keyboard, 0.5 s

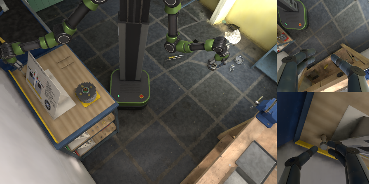R -817 1186 767, 0 100 0, 94 0 -33, 24, tips 0 -21 146, 12 20 147, -12 20 147. L 626 1046 752, 0 100 0, 100 0 -2, 40, tips 0 29 145, 12 -28 147, -12 -28 146. Base. Camera 2176, 6 89 45, 100 -7 0

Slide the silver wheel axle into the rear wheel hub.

R> f5 x10 thumb 0 6 0 index 0 -5 0 middle 0 -4 0
